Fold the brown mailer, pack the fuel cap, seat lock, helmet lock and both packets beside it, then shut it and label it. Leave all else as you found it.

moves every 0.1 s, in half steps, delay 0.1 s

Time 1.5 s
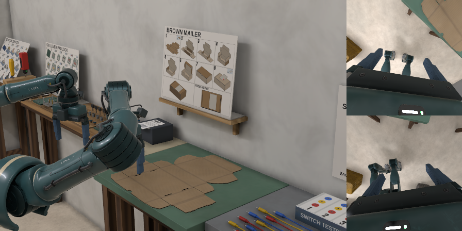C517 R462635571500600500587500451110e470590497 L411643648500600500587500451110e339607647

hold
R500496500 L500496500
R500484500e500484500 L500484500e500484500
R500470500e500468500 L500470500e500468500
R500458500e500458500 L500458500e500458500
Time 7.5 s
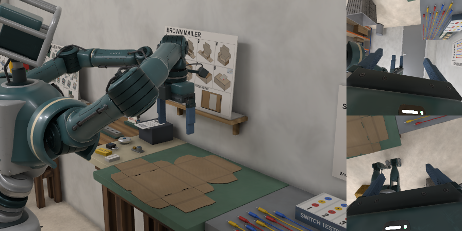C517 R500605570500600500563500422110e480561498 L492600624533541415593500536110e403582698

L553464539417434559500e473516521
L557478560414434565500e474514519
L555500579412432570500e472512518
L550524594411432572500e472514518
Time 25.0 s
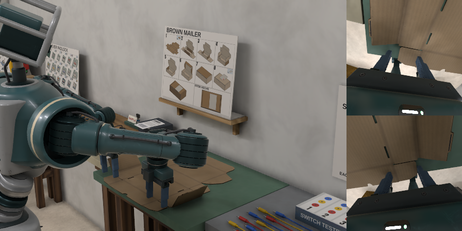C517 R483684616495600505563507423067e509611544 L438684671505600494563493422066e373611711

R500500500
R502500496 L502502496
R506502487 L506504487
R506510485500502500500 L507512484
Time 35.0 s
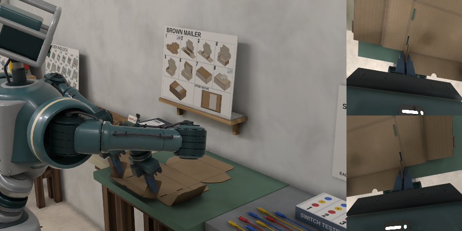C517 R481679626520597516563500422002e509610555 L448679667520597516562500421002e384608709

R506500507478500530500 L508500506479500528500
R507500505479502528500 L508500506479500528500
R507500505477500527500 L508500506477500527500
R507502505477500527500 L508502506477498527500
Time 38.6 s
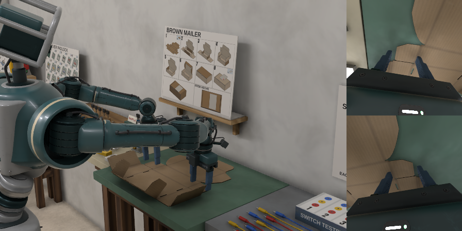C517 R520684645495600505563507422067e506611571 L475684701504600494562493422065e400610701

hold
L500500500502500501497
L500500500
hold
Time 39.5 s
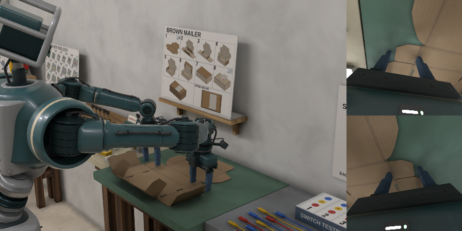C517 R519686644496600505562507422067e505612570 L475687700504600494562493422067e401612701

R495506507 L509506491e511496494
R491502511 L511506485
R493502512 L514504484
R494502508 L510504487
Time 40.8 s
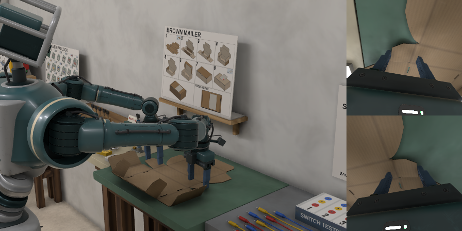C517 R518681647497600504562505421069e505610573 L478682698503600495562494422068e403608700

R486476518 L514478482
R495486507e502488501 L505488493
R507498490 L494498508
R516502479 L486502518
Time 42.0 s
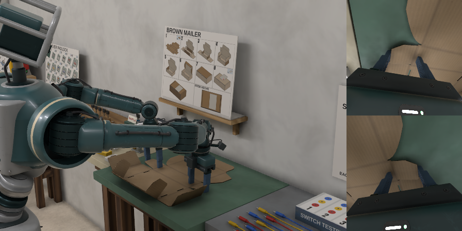C517 R518685647495600507562508422068e505612571 L477686698505600494562492422068e402611700

R489474515513500510500 L510472487486502487500
R486472516518498514500 L512472483482502486500
R486474518520498515483 L514474484482500486484
R490488513513500510500 L510486487487500490500
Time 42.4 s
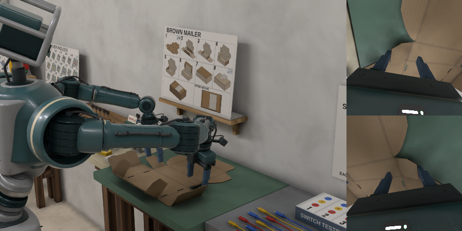C517 R516680649487598517561521423068e506612567 L479680696513598484560479423068e398610702

R495498507505500504470 L506500492493500495473
R497502503 L502506496
R498504504502500501473 L502504496500500500476
R497508503 L502506496
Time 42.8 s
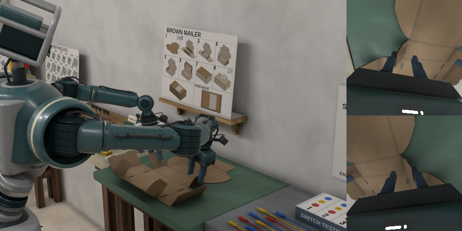C517 R515679650484597520560526424036e506612567 L480679694516597480560474424033e397611703

R497510503500500500477 L503508499500500500480
R497508501 L502506501
R497508501 L503504499
L501504498500500500497
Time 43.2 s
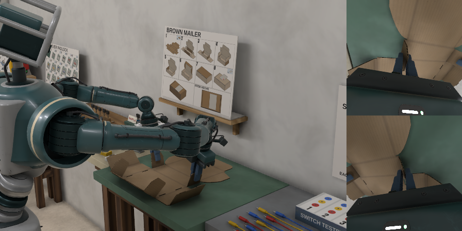C517 R515680650484597520560526424007e506613567 L480680694516597480560474424008e398612702

hold
L500500500498500499506
R500500500500500500494 L500500500498500499495
hold
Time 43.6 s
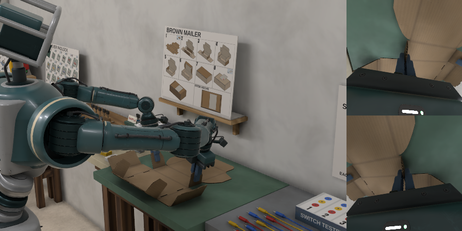C517 R515680650484597520560526424006e506613567 L480681694517596479560474424008e398612702

hold
hold
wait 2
R497498507496500498514 L505496493505500504515
R492496514493500495519 L510494487508500506519
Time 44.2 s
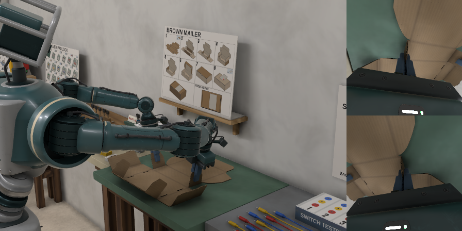C517 R515680650484597520560526424002e506613567 L480681694517596479560474424002e398612702

R487494519 L514494482
R485494520500500500519e496490520 L516496479500500500517
R481494524508500506500 L520496474490500493500
R478496530518500514509 L523496473482500486510
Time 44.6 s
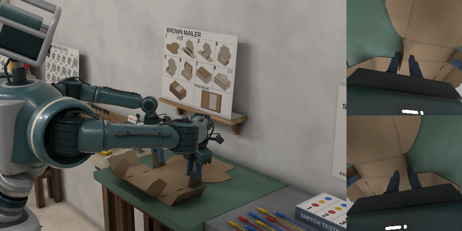C517 R512679654485597518560523424035e505612572 L484679690515597482560477424035e402612700

R476500529524500519500 L521500472478500481500
R477506527526500520500 L522506475476502481500
R478516525520500515500 L519514476480500485500
R482522521511500509500 L518520479489500491500
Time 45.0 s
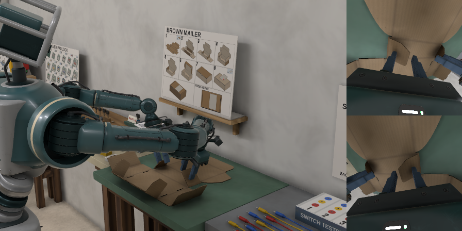C517 R507680660473590534556544429040e504618570 L488680684527590466556457429041e400618700

R488516512 L513514486e505506493
R496502505 L503500497498500499500
R504472495497500497500 L494470504501500503500
R510442487492500494504 L486444511507500505500
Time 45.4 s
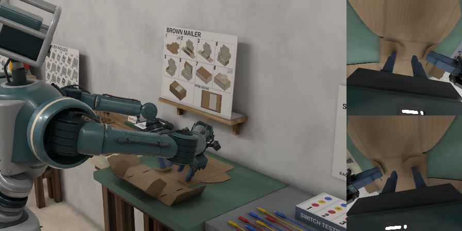C517 R505682663471588537555547431040e504619570 L490682682529588463554453430041e401618699

R516432479486500492500 L480436520512500512500
R518444473479500488500e507446510 L478446525518500519505
R520468470468498484500 L475470526524502526500
R519488467461498480500 L473490525527502532500
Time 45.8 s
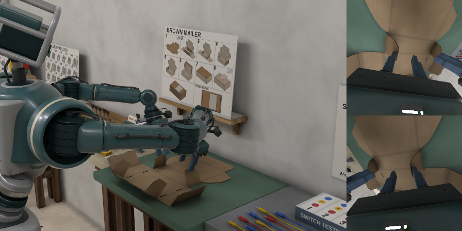C517 R509669658478594525558533426044e505607572 L486669686519595474559467426046e401607701

R517500466459498480500 L472502525530502537500
R516502468461498480500 L474502524528502534500e543470471
R511502481475498487504 L485500515517502521500e523482482
L495500507506500507500
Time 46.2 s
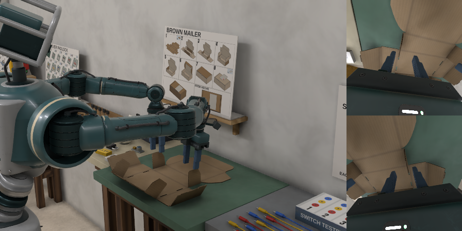C517 R512668651492600496562502422044e502603580 L480668691495600494562498421046e409602696

hold
R500500500500500500497
hold
L500500500
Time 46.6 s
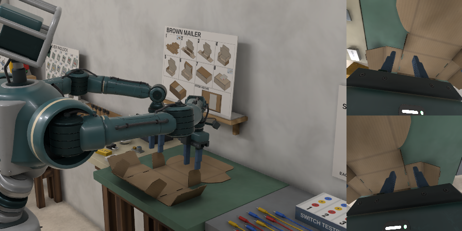C517 R513668650493600495562500422045e502603580 L480669692493600494562500421046e409602696

hold
hold
R493520495493500510493 L500522500498500504492
R488540493485500520485 L501546503494500508484
R484548493481500522500 L503560503493500510500
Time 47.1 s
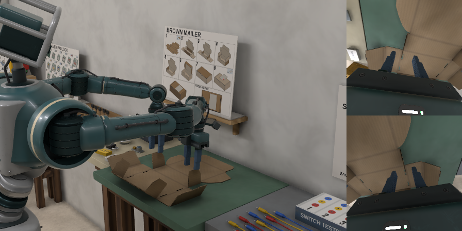C517 R512671650488599491562500422033e500607584 L480672692491599493562500421039e411605694

R484542493482500521486 L505554504494500508466
R490524493490498513500 L502532501496500505500
L500510500
R500500500500500500500
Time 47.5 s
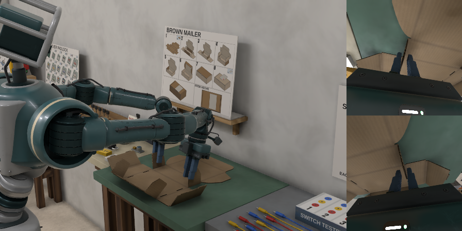C517 R509679648476595481563500422016e496611590 L480681693486598489562500421007e415611690

hold
hold
L500500500503500497500
L498498499510500487500
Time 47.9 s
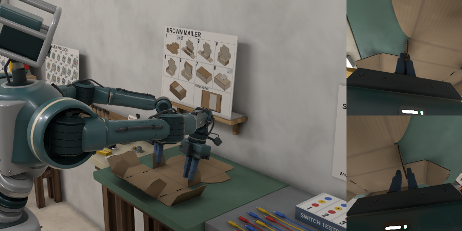C517 R509679648476595481563500422016e496612590 L480681692486598489562500421002e414610690

L496496498519500478500e455474543
L493494497523500473500
L493494495522500470500
L493496495522500470500
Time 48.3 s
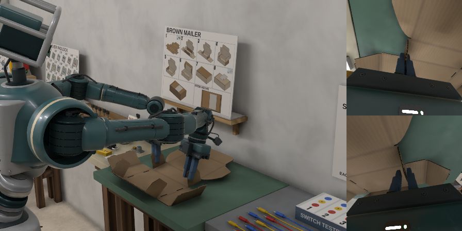C517 R509679648476595481562500422016e496611590 L479680692503600503562501422002e404605699

L493496495524500471500
L493496495524500471500
L492498492524502471500
L492500492522502470500
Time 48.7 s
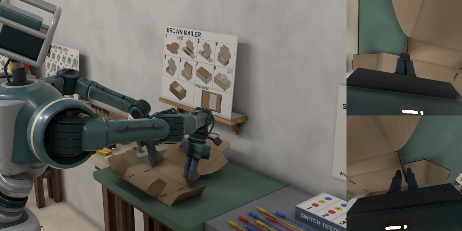C517 R509679648476595481562500422016e496611590 L478679691525595520562501422002e396603704

R500500500500500500484 L492500494521500472500e481500509
L495500496514500484500e489498506
Re501498503 L499500497505500493500
hold
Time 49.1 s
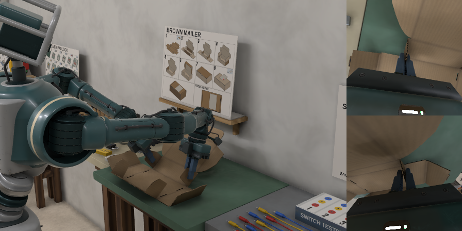C517 R509679648476595481562500422003e496611590 L476679689539587531562500421002e393602705

L502500501501500498522
hold
hold
hold
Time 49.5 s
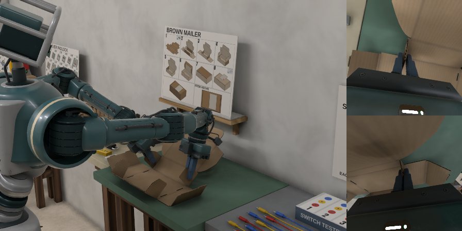C517 R509678648476595481562500422002e495611590 L476679689539587531562500422020e394602705

L498494499500500500504
R498502499509500491500 L491466491498500505500
R497502497515500480500 L481438483491498509509
R496500494519500476500 L473438477488484508500
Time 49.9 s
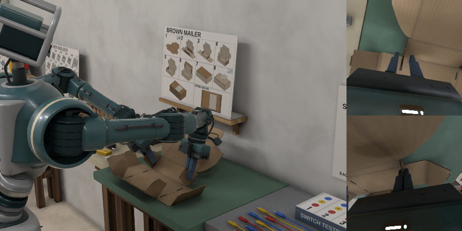C517 R509679648480597484563500422002e499609585 L475674688537588530562500422032e392599706

R495500496519500476500 L470454480484468506512
R495502496519500478500 L471472483482456505500e503484497
R493504495519500478500 L471488483481446503515e503492499
R493502495519500478500 L474496480480440500500e505502498
